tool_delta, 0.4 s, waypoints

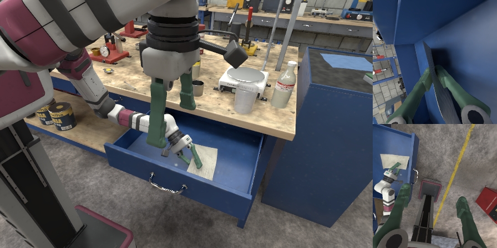R -15 199 283, 0 100 0, -41 0 -91, 100. L 59 612 555, 62 59 -52, -60 78 16, 3. Camera 1379, 2 59 80, 100 -3 0

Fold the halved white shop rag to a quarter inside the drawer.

R500500500500500500500 L513524491522500509497
